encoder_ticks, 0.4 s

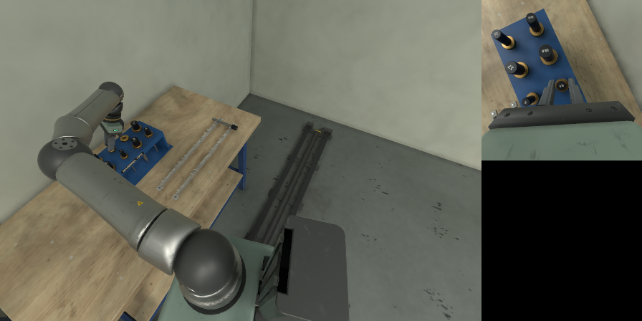R joints 13 79 -68 64 -88 -93 51, 601 -355 162, 27 38 -88, 82 -58 0, 26. Torso joints 584. Base. Camera -50 78 827, 14 -58 -80, -97 -24 0
2191,2942,1275,2779,1042,990,2629,26,584,0,0,2048

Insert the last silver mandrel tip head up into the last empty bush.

2180,2902,1244,2817,1012,980,2565,30,584,0,0,2048
